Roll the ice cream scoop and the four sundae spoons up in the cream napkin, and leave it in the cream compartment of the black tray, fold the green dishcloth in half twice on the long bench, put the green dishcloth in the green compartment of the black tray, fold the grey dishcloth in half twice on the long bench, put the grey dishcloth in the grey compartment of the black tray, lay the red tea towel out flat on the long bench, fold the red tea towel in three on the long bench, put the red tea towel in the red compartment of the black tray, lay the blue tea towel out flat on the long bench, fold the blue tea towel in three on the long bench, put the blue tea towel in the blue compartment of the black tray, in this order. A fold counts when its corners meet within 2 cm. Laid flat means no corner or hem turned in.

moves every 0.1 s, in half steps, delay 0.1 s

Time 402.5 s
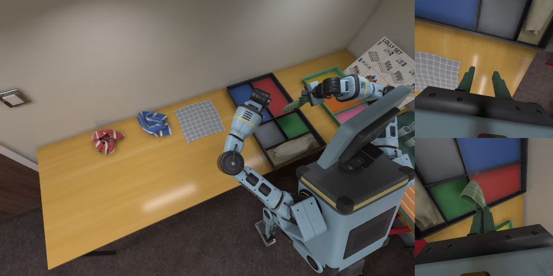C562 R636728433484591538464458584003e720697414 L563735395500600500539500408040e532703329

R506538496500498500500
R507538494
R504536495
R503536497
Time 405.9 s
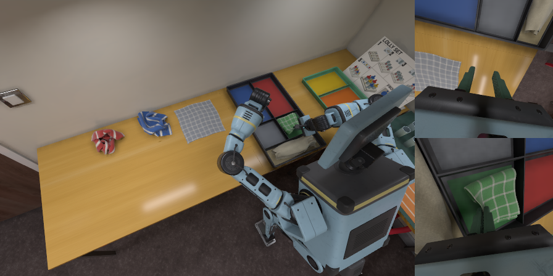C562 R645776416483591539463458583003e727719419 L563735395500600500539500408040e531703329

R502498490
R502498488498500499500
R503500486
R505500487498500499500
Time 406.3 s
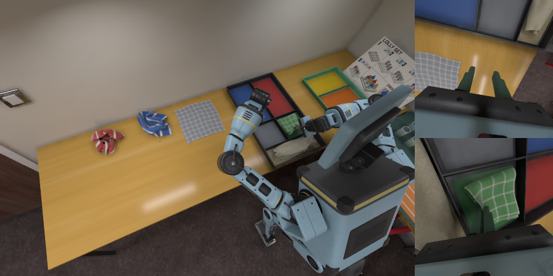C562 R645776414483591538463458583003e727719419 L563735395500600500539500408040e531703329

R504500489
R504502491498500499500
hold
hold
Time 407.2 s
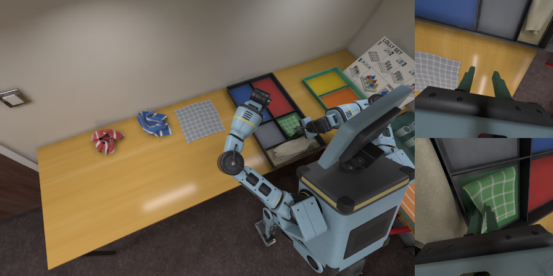C562 R646776412483591537463459583019e727719419 L563735395500600500539500408040e531703329

R499488504
R503482497
R505478493
R504476491
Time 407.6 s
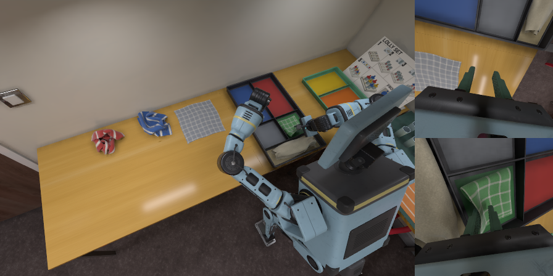C562 R646773413483591537463459583020e727718418 L563735395500600500539500408040e531703329

R502476490500500500505
R504474491498500499504
R502472494496500499500
R499470502493500497504
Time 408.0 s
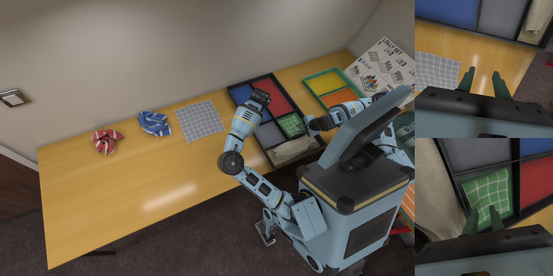C562 R646768411483591537463459583024e728715418 L563735395500600500539500408040e531703329

R496460509486500492500
R497450514482500491507
R497448518481500493500e496472494
R499450525481500493500
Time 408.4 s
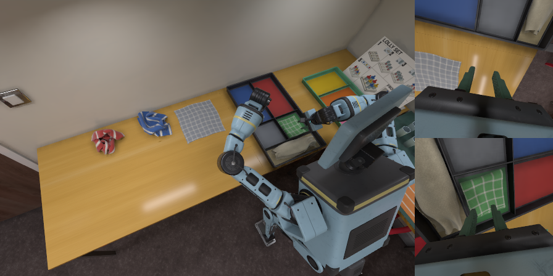C562 R646759413488595528461469587032e727711417 L563735395500600500539500408040e531703329

R504454534482500491500
R507458542484500492504
R507460543485500494500
R506462541485500494503
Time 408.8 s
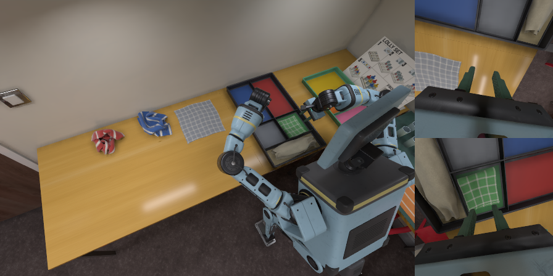C562 R647749420493599515460483590036e726707417 L563735395500600500539500408040e532703329

R504462540486500492500
R503464542486500492500
R502470533489500496500
R501478524493500497500
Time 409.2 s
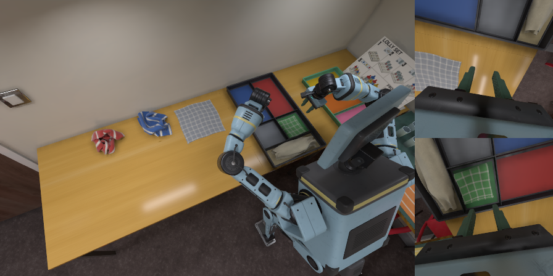C562 R648740429498600504459496591039e723705416 L563735395500600500539500408040e532703329

R502488511
R500496504499500497504
hold
R500502500500500500497
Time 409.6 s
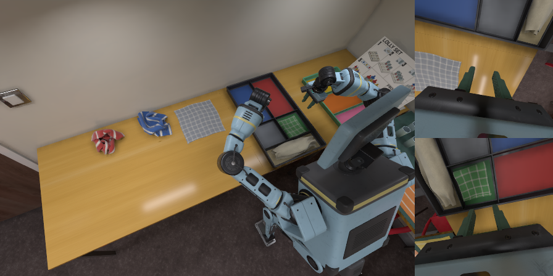C562 R648737432500600500459500591043e720704416 L563735395500600500539500408040e532703329

hold
hold
hold
B500501500
B501503500
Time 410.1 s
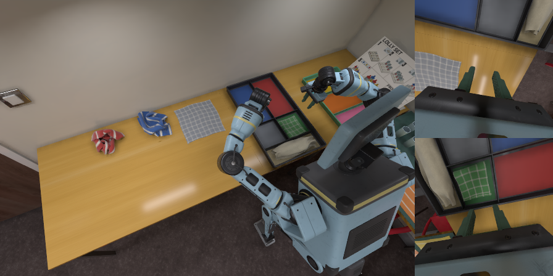C562 R648737432500600500459500591040e720704416 L563735395500600500539500408040e532703329

B503507500
B504510501
B505514501
B507517501
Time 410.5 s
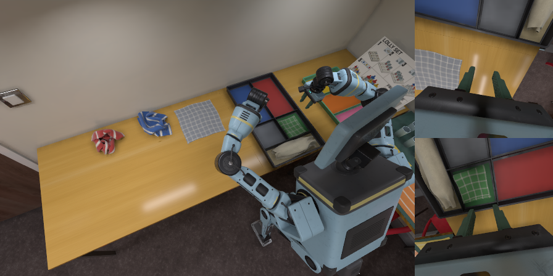C562 R644738432500600500459500591040e718704416 L560735395500600500539500408040e529703329

B508520500
B509523501
B510526501
B512528501
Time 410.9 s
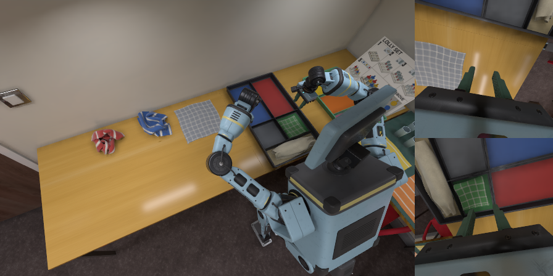C562 R634738431500600500459500591040e708704416 L550735395500600500539500408040e520703329

B513530501
B513533501
B513535502
B514536502
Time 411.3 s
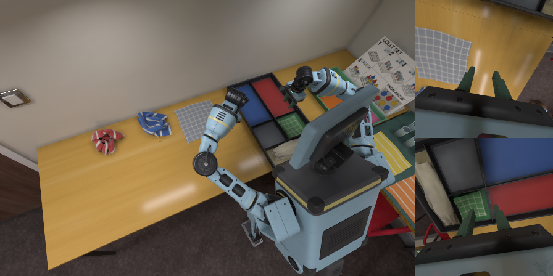C562 R619738431500600500458500591040e693704416 L535735394500600500540500408040e505703328

B515537502
B516538501
B516538501
B515539501
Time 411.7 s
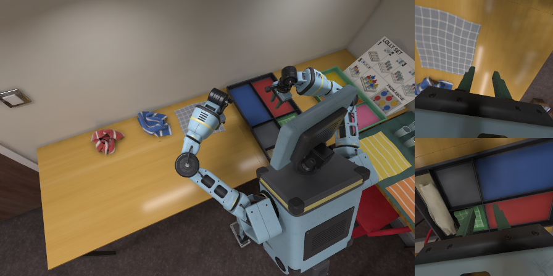C562 R601738430500600500458500591040e675704416 L516735393500600500540500408040e488703327

B515539502
B515538502
B515538502
B515537501
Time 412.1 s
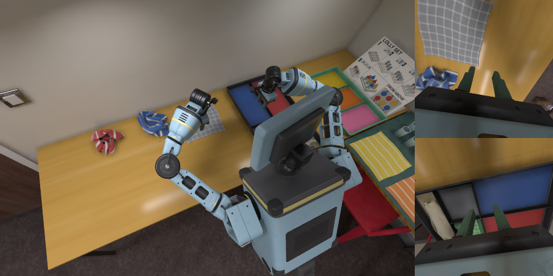C562 R582737429500600500457500590040e657704415 L498735392500600500541500409040e469703325

B514535501
B514534501
B513532502
B512530502
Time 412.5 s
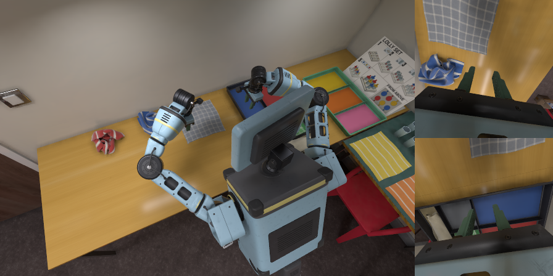C562 R565737429500600500457500590040e639704415 L481735391500600500541500409040e452703324

B511527501
B510525500
B509522501
B507519501
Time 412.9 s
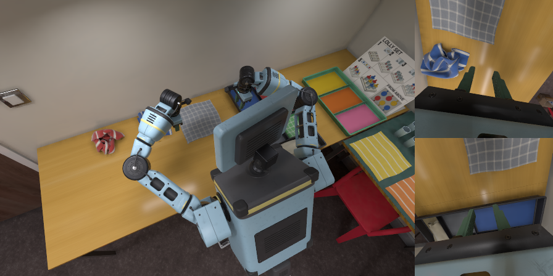C562 R552738428500600500457500590040e626704414 L468735390500600500541500409040e439703323

B506516501
B505512500
B504509500
B502506500
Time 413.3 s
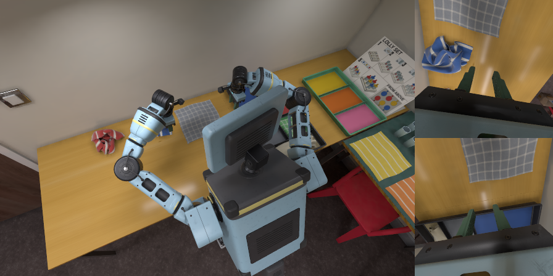C562 R544737428500600500457500590040e618704414 L461735389500600500541500409040e431703322

hold
hold
hold
hold
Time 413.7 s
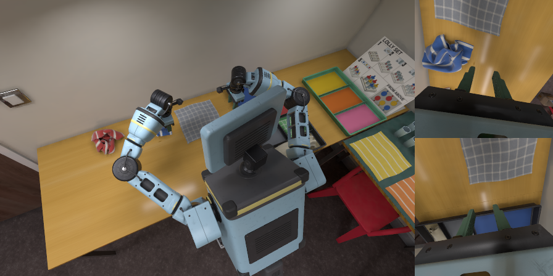C562 R544737427500600500457500590040e616704414 L460735389500600500541500409040e430703322

hold
hold
hold
R494508504 L505508508e504492501
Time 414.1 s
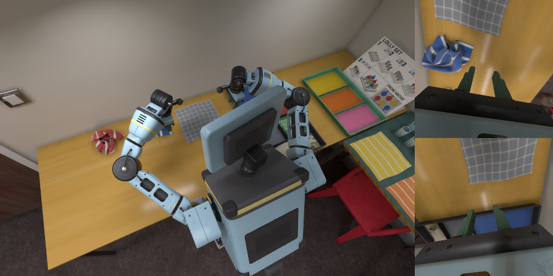C562 R543737428500600500457500590040e616704414 L460735389500600500541500409040e430703322

R486516508e492496499 L511518517e509488505
R480526514e486492499 L515528527e513496516
R475532516500502500500e478500500 L519536533
R473536515 L520538538
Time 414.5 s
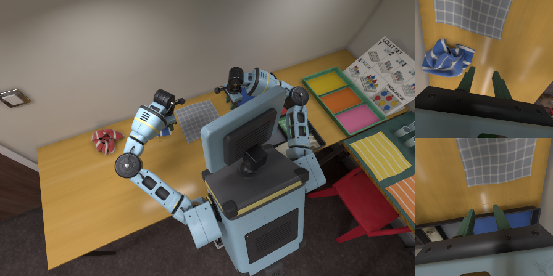C562 R540742430500600500457500590040e614703414 L462740393500600500541500409040e431702324

R475538516 L519538540
R475536516 L518536541
R473534513 L521536540
R473534513502502501500 L519536540
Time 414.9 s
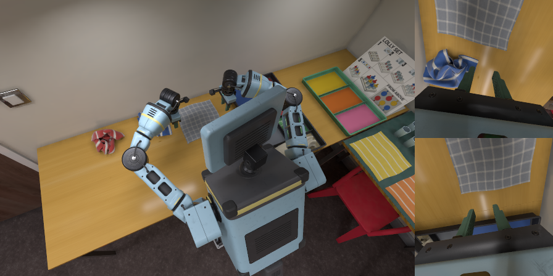C562 R534750433500600499457501590040e609706414 L467748402500600499541500409040e436705332

R476534512 L519538540
R479536511 L520540536502502501500
R481536510 L520544531
R482540508500502500500 L516546530
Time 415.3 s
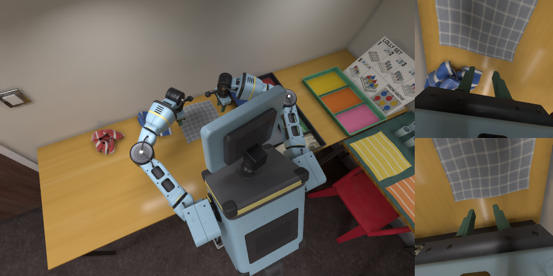C562 R529757436500600500458500591040e604710415 L471756410499600500541500409040e441709339

R482546508 L513548527
R482552508500504500500 L511552521500502500500
R484554509 L509556514
R487554506501504503500 L508556514
